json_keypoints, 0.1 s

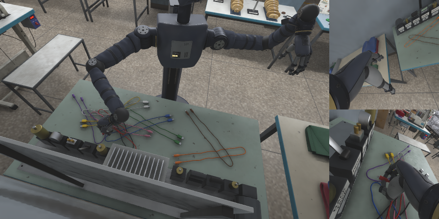R 540 -450 36, 22 -13 -97, -53 -85 0, 1, tips 19 35 106, 18 57 108, 7 45 63, -10 43 55, -22 43 51. L 354 497 376, 0 0 -100, -100 0 0, 96, tips 15 12 123, 21 -106 124, 4 -106 125, -13 -107 122, -28 -104 102. Base. Camera 954 -179 862, -57 8 -82, 6 100 5
{"right": {"points": [513.4, -433.9, 152.3, 545.2, -440.9, 36.3, 533.9, -459.2, 36.3], "thumb": [18.5, 34.6, 105.8], "index": [18.5, 56.9, 107.7], "middle": [6.7, 45.1, 62.7], "ring": [-9.9, 43.4, 55.0], "little": [-22.3, 42.5, 50.5]}, "left": {"points": [354.3, 497.1, 495.8, 296.2, 497.1, 375.8, 412.2, 497.0, 375.8], "thumb": [15.1, 12.0, 123.1], "index": [21.1, -105.7, 124.2], "middle": [4.0, -106.2, 125.3], "ring": [-12.6, -106.9, 121.5], "little": [-28.2, -104.4, 102.2]}, "base": [0.0, 0.0, 0.000]}

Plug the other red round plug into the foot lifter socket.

{"right": {"points": [511.8, -439.4, 152.2, 543.4, -446.9, 36.2, 532.6, -464.3, 36.2], "thumb": [17.5, 41.6, 102.8], "index": [20.5, 47.9, 102.7], "middle": [6.7, 45.1, 62.1], "ring": [-9.9, 43.4, 56.0], "little": [-21.8, 42.1, 50.2]}, "left": {"points": [354.2, 497.3, 495.7, 296.2, 497.3, 375.7, 412.2, 497.2, 375.7]}}
